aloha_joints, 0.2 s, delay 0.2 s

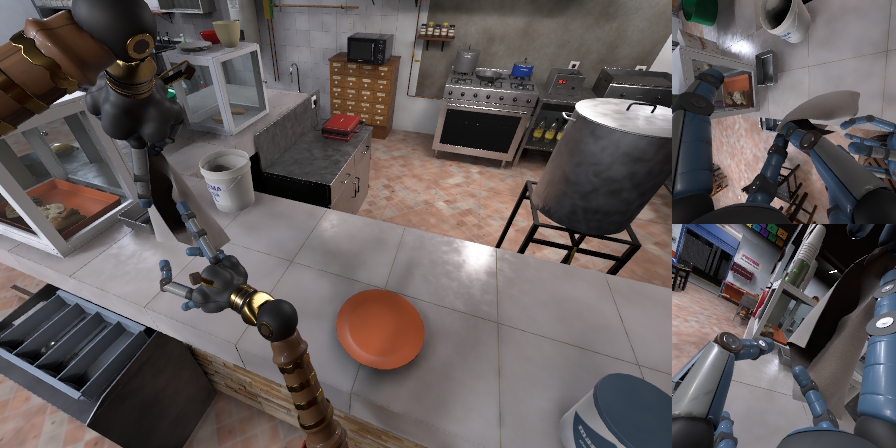R joints 82 22 -66 136 69 -50 83, 666 -231 265, 80 59 10, 59 -76 -27, 45, tips 0 -32 179, 146 0 158, 0 32 179, -144 0 160. L joints -23 118 -86 45 -112 108 -39, 747 -248 503, 58 21 -79, -3 -96 -28, 0, tips 0 11 183, 115 0 177, -2 -5 181, -116 0 177. Torso joints 435. Camera 88 -375 771, 70 -30 -65, -40 -92 -1
[-0.406, 2.057, -1.507, 0.784, -1.960, 1.889, -0.677, 0.00, 0.000, 0.011, 0.183, 0.115, 0.000, 0.177, -0.002, -0.005, 0.181, -0.116, 0.000, 0.177, 1.425, 0.385, -1.156, 2.370, 1.201, -0.871, 1.449, 0.23, 0.000, -0.032, 0.179, 0.146, 0.000, 0.158, 0.000, 0.032, 0.179, -0.144, 0.000, 0.160, 0.435]

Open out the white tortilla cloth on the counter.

[-0.406, 2.058, -1.507, 0.785, -1.960, 1.890, -0.676, 0.00, 0.000, -0.011, 0.171, 0.115, 0.000, 0.177, 0.000, 0.018, 0.169, -0.116, 0.000, 0.177, 1.324, 0.440, -1.093, 2.335, 1.161, -0.812, 1.613, 0.23, 0.000, -0.032, 0.179, 0.146, 0.000, 0.158, 0.000, 0.032, 0.178, -0.147, 0.000, 0.157, 0.435]
